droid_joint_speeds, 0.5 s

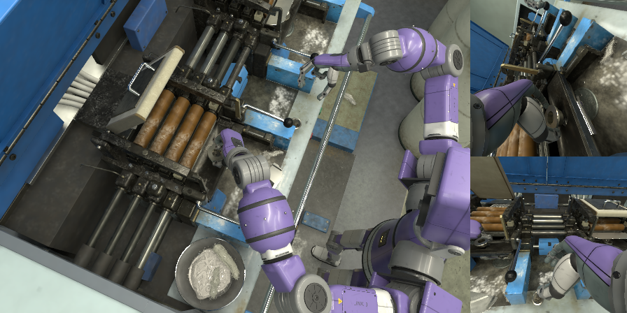R joints 140 71 -92 110 96 -80 72, 418 -249 196, 16 48 -86, 94 -33 -1, 49, tips 15 15 125, 24 78 125, 7 79 125, -10 41 66. L joints 127 23 -101 74 102 -50 -32, 595 16 146, 57 15 -81, -28 96 -1, 30, tips 16 -16 124, 15 -76 125, 6 -46 62, -10 -43 56. Torso joints 541. Base. Camera 385 346 1067, 16 -34 -93, -92 -40 -1

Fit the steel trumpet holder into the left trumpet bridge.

[0.00, 0.00, 0.00, 0.00, 0.00, 0.00, 0.00, 0.49, 0.000, 0.000, 0.000, 0.000, 0.000, 0.000, 0.000, 0.000, 0.000, 0.000, 0.000, 0.000, 0.05, 0.06, -0.11, 0.20, -0.18, 0.17, 0.15, 0.84, -0.003, 0.000, 0.000, 0.000, 0.000, 0.000, 0.000, 0.000, 0.000, 0.000, 0.000, 0.000, 0.000, 0.000, 0.000, 0.000]
